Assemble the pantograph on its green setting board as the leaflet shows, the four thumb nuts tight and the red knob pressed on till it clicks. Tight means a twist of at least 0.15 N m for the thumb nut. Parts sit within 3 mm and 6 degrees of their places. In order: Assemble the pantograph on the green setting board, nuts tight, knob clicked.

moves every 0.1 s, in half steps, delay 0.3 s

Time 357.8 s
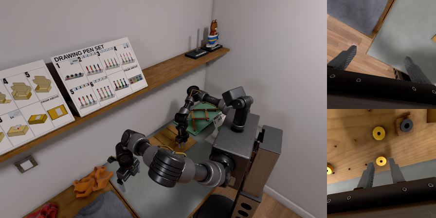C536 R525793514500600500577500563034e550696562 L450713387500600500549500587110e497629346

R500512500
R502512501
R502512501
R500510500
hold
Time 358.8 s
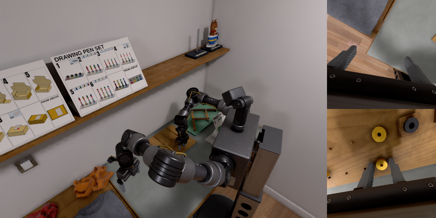C536 R525797514500600500577500563034e550699561 L450713387500600500549500587110e497629346

hold
R500500500
hold
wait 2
R500500500
R500496500
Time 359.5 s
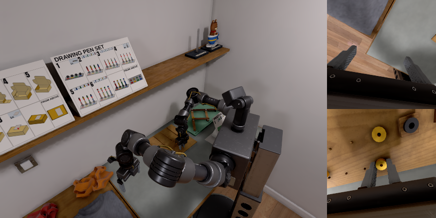C536 R525797514500600500577500563023e550699561 L450713387500600500549500587110e497629346

R500490500
R500480500
R502472501
R502462501
R501454503
R504450506500498500500
R512452513e516456513
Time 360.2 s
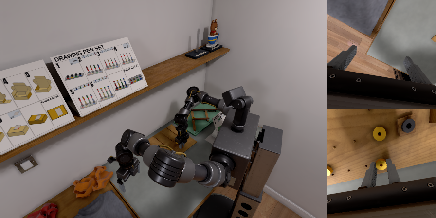C536 R525792514500600500577500563023e551695562 L450713387500600500549500587110e497629346

R519454521500496500500
R526456529500496500500
R534460539500494500500
R542468550500494500500
R551474559501490498500
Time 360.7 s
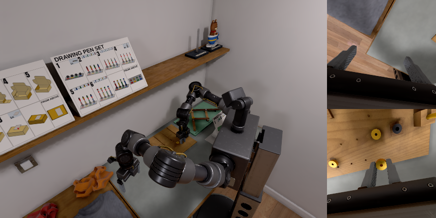C536 R528780518499600500576500565023e555686566 L450713387500600500549500587110e498630346

R554478567501488498500
R561486575501486498500
R564490581500484500500e601492553
R570494584500482500500
R571496587500482500500
